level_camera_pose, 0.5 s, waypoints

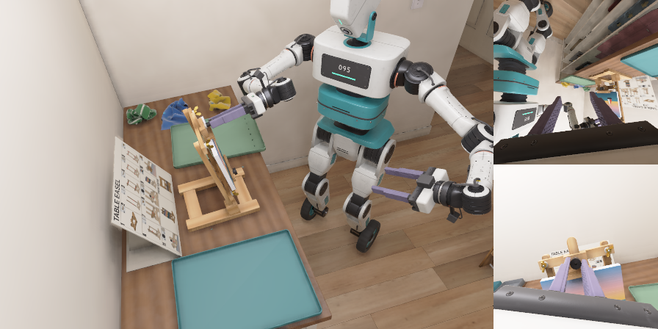R -166 670 914, -93 21 -30, -21 37 91, 27. L 353 806 738, -63 38 68, -65 22 -73, 70. Base. Camera 1042, -6 69 72, 100 9 0
R458668479407521470479537591027 L588701435437538568435522427070 B500500500

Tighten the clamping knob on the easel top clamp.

R458668479407521470500581558025
